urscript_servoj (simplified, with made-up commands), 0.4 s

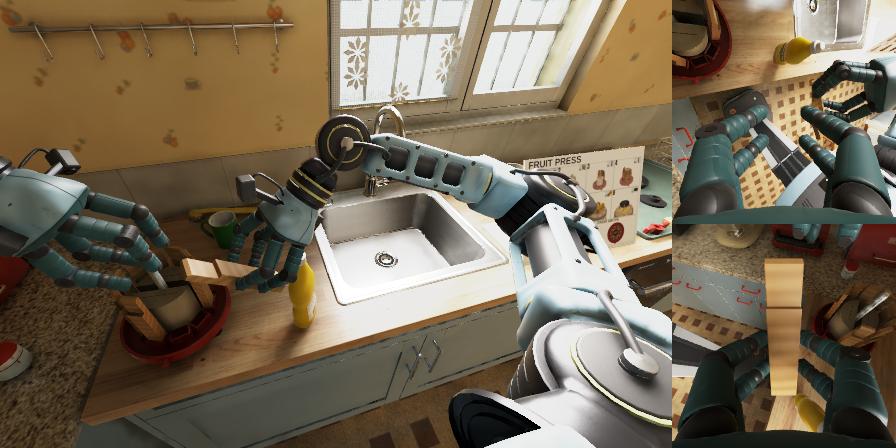R joints 81 63 -65 121 -60 68 -125, 400 -83 1207, 0 71 -70, 100 1 1, 25, tips 19 -21 130, 19 21 130, -19 20 130, -19 -21 130. L joints 106 36 -81 92 -53 85 -52, 441 29 1264, -14 -50 -86, -36 -78 51, 33, tips 19 25 131, 19 -25 131, -19 -25 131, -19 25 131. Torso joints 795. Base. Head -34 40. Camera 125 -48 1505, 64 -43 -64, -56 -83 0
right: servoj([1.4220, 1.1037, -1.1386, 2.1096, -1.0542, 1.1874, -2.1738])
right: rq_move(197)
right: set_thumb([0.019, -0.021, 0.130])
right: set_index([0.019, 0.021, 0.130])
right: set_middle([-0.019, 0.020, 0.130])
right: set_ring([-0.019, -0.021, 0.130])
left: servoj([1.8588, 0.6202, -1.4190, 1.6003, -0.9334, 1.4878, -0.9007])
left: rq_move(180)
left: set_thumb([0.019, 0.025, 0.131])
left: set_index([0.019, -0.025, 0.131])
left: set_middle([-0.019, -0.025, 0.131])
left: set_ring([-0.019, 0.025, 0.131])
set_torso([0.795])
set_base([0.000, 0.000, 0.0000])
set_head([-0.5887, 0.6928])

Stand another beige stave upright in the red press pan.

right: servoj([1.4220, 1.1035, -1.1388, 2.1084, -1.0541, 1.1881, -2.1747])
right: rq_move(231)
right: set_thumb([0.019, 0.000, 0.123])
right: set_index([0.019, -0.013, 0.112])
right: set_middle([-0.019, -0.014, 0.111])
right: set_ring([-0.019, 0.014, 0.111])
left: servoj([1.8348, 0.6170, -1.4288, 1.6636, -0.8487, 1.3410, -0.5305])
left: rq_move(179)
left: set_index([0.019, -0.026, 0.131])
